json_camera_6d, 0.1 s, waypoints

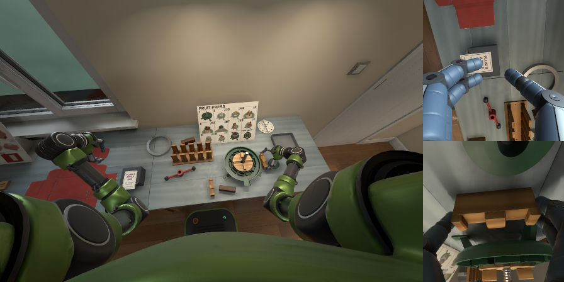R 368 133 983, -47 50 73, 11 85 -51, 98, tips 0 -56 145, 12 60 147, -12 60 146. L -553 68 701, -17 50 85, 8 -85 51, 29, tips 0 24 145, 12 -23 146, -12 -22 147. Base. Head -6 59. Camera 950, 0 -51 -86
{"right": {"position": [0.368, 0.133, 0.983], "rotation": [0.879, 0.160, 0.450, 0.107, 0.853, -0.512], "gripper": 0.098, "thumb": [0.000, -0.056, 0.145], "index": [0.012, 0.060, 0.147], "middle": [-0.012, 0.060, 0.146]}, "left": {"position": [-0.553, 0.068, 0.701], "rotation": [-0.982, -0.160, -0.105, 0.084, -0.854, 0.514], "gripper": 0.029, "thumb": [0.000, 0.024, 0.145], "index": [0.012, -0.023, 0.146], "middle": [-0.012, -0.022, 0.147]}, "base": [0.000, 0.000, 0.000], "head": [-0.101, 1.029]}

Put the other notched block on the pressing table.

{"right": {"position": [0.369, 0.132, 0.983], "rotation": [0.878, 0.156, 0.452, 0.111, 0.852, -0.511], "gripper": 0.104, "thumb": [0.000, -0.059, 0.145], "index": [0.012, 0.064, 0.147], "middle": [-0.012, 0.064, 0.147]}, "left": {"position": [-0.476, 0.069, 0.717], "rotation": [-0.963, -0.270, -0.018, 0.223, -0.831, 0.509], "gripper": 0.029, "thumb": [0.000, 0.024, 0.145], "index": [0.012, -0.023, 0.146], "middle": [-0.012, -0.022, 0.147]}, "base": [0.000, 0.000, 0.000], "head": [-0.104, 1.030]}
